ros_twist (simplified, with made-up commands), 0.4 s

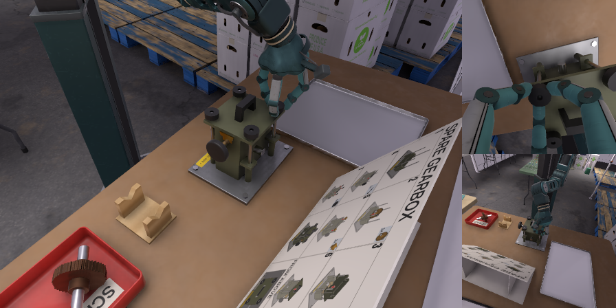R 332 -359 161, 0 -1 -100, -100 1 0, 22, tips 0 -19 152, 18 10 152, -16 9 151. Base. Camera 120 -893 571, 14 69 -70, 98 -19 1

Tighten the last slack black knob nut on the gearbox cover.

twist: {linear: {x: 0.000, y: 0.000, z: 0.000}, angular: {x: 0.00, y: 0.00, z: 0.00}}
gripper: {position: 0.050}
thumb: {thumb_x: 0.000, thumb_y: -0.036, thumb_z: 0.000}
index: {index_x: 0.025, index_y: 0.014, index_z: 0.000}
middle: {middle_x: -0.037, middle_y: 0.019, middle_z: 0.002}
cmd_vel: {linear: {x: 0.000, y: 0.000}, angular: {z: 0.000}}
